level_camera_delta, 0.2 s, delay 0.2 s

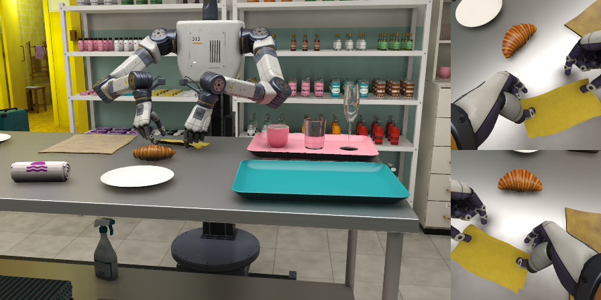R -247 357 1653, 47 85 23, -36 43 -83, 24, tips 15 19 125, 15 74 125, 6 44 74, -10 40 66, -21 39 59. L -126 356 1600, -16 85 50, 36 -42 83, 25, tips 15 -19 124, 15 -75 125, 6 -43 74, -10 -40 66, -22 -39 60. Base. Camera 1288, 0 24 97, 100 1 0

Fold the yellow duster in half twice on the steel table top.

R496480493493499504507t500495500i500505500m500500500r500500500l500501499 L497486494494500501500t499500500i500500500m500500500r500500499l500500500 B500500500
